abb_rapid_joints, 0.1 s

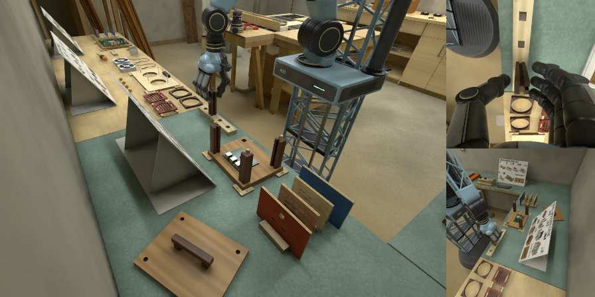R joints 16 18 0 135 2 25 -19, 495 -117 117, 3 0 -100, 100 4 3, 38, tips 0 -32 176, 30 29 178, 0 30 178, -30 29 178. Torso joints 546. Base. Camera 949 692 554, -42 -67 -62, -85 52 2
MoveAbsJ [15.7,18.3,0.1,135.1,1.7,24.9,-19.3], vmax, fine, tool0;
g_MoveTo 38.3;
Set_thumb [0.0,-31.7,176.0];
Set_index [30.3,29.0,177.6];
Set_middle [0.0,29.9,178.2];
Set_ring [-30.3,29.4,178.1];
Set_torso [545.8];
Set_base [0.0,0.0,0.0];

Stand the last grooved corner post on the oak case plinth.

g_MoveTo 32.7;
Set_thumb [0.0,-27.7,176.0];
Set_index [30.3,27.0,178.6];
Set_middle [0.0,25.9,178.2];
Set_ring [-30.3,26.4,178.0];
Set_base [0.1,0.0,0.0];
